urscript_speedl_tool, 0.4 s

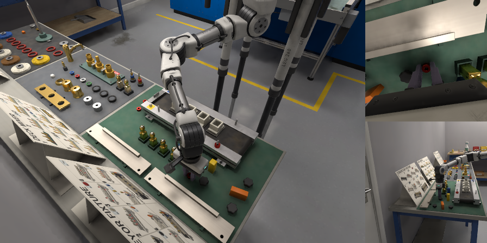R 24 695 389, 0 100 0, -79 0 61, 21. Base. Camera 715, 0 73 69, 100 0 0

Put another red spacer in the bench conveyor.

speedl(in_tool([-0.029, 0.000, -0.158, 0.00, 0.00, 0.00]), a=5)
rq_move(255)
set_base([0.000, 0.000, 0.000])
